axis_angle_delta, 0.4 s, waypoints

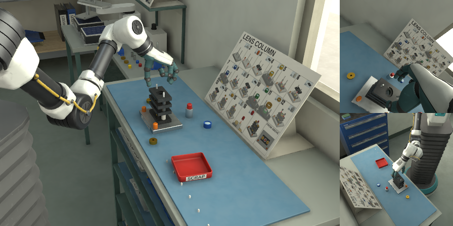R 566 -318 1034, 0 0 -100, 66 -75 0, 59, tips 15 10 124, 24 84 126, 7 83 126, -10 40 66, -22 39 60. Base. Camera -526 -709 1593, 82 27 -51, 31 -95 1

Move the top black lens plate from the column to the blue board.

position: -0.3 -0.3 -0.5; rotation: -0.03 0.24 -0.97 1.4; gripper: 5.9; thumb: 0.0 0.0 0.0; index: 0.0 0.0 0.0; ring: 0.0 0.0 -0.1; little: 0.0 0.0 0.0
base: 0.0 0.0 0.0
